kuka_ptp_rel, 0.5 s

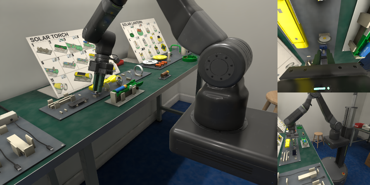R joints 3 49 81 29 54 -108, 580 1 36, 2 39 -92, -100 6 0, 18. Torso joints 436. Base. Camera -31 561 370, 52 -75 -41, -83 -55 -5

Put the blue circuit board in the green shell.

PTP_REL {A1 -0.35, A2 0.52, A3 -0.06, A4 0.22, A5 -0.54, A6 0.02}
